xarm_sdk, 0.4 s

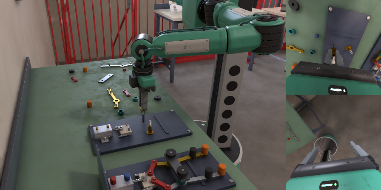R 456 -321 1143, -1 0 -100, -9 -100 0, 110. L 425 614 947, 0 0 -100, -27 96 0, 12. Base. Camera 471 1393 1397, -5 -88 -47, -100 6 0
right.set_servo_cartesian([455.9, -320.9, 1143.4, -180.0, 0.3, -5.2])
right.set_gripper_position(850)
left.set_servo_cartesian([425.2, 614.4, 947.3, 180.0, 0.0, -164.3])
left.set_gripper_position(93)
base.move(0.0, 0.0, 0.0)

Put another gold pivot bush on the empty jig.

right.set_servo_cartesian([455.8, -320.7, 1143.5, -179.9, 0.3, -5.2])
left.set_servo_cartesian([425.7, 614.7, 938.2, 179.9, 0.0, -164.3])
left.set_gripper_position(0)
